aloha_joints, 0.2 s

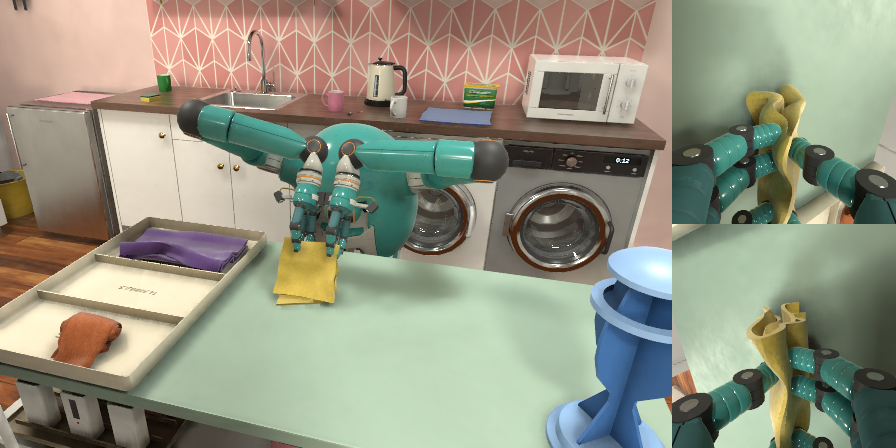R joints 151 51 -90 125 -100 82 109, 483 -4 895, 58 4 -81, -82 3 -58, 4, tips 0 -11 144, 12 10 145, -12 11 144. L joints 139 64 -78 134 -103 88 102, 483 75 896, 58 -5 -81, 81 2 58, 3, tips 0 11 144, 12 -10 144, -12 -9 145. Torso joints 279. Base. Camera 1433 367 1408, -88 -26 -41, -29 96 1
[2.429, 1.123, -1.367, 2.335, -1.798, 1.540, 1.779, 0.02, 0.000, 0.011, 0.144, 0.012, -0.010, 0.144, -0.012, -0.009, 0.145, 2.631, 0.883, -1.567, 2.180, -1.749, 1.435, 1.907, 0.03, 0.000, -0.011, 0.144, 0.012, 0.010, 0.145, -0.012, 0.011, 0.144, 0.279, 0.000, 0.000, 0.000]

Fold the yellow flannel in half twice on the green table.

[2.409, 1.115, -1.375, 2.388, -1.826, 1.549, 1.835, 0.00, 0.000, -0.011, 0.132, 0.012, 0.005, 0.137, -0.012, 0.006, 0.137, 2.617, 0.863, -1.574, 2.223, -1.775, 1.443, 1.971, 0.00, 0.000, 0.010, 0.132, 0.012, -0.005, 0.138, -0.012, -0.004, 0.138, 0.279, 0.000, 0.000, 0.000]
